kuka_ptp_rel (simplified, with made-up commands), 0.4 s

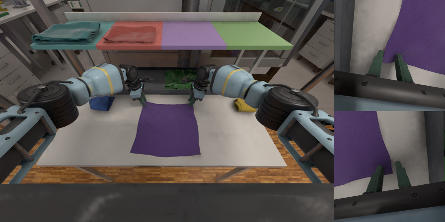R joints 100 15 -92 44 94 -70 -63, 654 -143 824, 3 20 -98, 100 0 3, 26. L joints 102 13 -98 43 101 -67 -64, 656 135 824, 3 -21 -98, -100 1 -4, 26. Torso joints 439. Base. Head 0 52. Camera 171 0 1345, 62 0 -78, 0 -100 0

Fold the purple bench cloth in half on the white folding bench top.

R: PTP_REL {A1 0.00, A2 -0.65, A3 0.41, A4 -1.55, A5 -0.94, A6 1.71, A7 -1.12}
R: GRIP(40.4)
L: PTP_REL {A1 -0.07, A2 -0.71, A3 0.35, A4 -1.51, A5 -0.90, A6 1.52, A7 -0.55}
L: GRIP(40.5)
